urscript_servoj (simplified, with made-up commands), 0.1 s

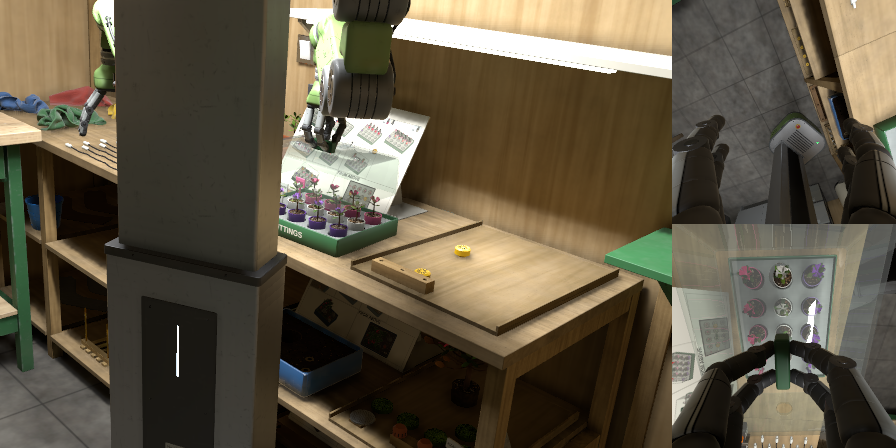R joints -26 6 61 44 122 144 -11, 517 15 1053, 0 0 -100, -94 35 0, 9, tips 19 -14 146, 18 11 146, -18 11 145, -18 -14 146. L joints 46 -30 82 63 113 156 -163, 333 462 1059, 0 0 -100, 64 -77 0, 126, tips 18 74 147, 18 -74 147, -18 -74 147, -18 74 147. Torso joints 844. Base. Camera -1144 -560 1473, 90 29 -33, 33 -94 8
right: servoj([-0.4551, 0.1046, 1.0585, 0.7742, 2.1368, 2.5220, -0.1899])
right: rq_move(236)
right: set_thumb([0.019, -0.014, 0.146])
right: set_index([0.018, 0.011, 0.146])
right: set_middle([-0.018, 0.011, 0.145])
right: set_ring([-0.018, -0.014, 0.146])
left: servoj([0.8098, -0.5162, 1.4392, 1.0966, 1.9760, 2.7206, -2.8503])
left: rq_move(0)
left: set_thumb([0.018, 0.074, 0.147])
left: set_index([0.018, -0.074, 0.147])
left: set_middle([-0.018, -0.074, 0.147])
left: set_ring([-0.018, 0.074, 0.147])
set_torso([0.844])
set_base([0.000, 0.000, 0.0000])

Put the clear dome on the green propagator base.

right: servoj([-0.4567, 0.1026, 1.0433, 0.7849, 2.1473, 2.5080, -0.1782])
right: rq_move(255)
right: set_thumb([0.019, 0.009, 0.134])
right: set_index([0.018, -0.021, 0.126])
right: set_middle([-0.018, -0.021, 0.125])
right: set_ring([-0.018, 0.019, 0.127])
set_base([0.000, 0.000, -0.0003])
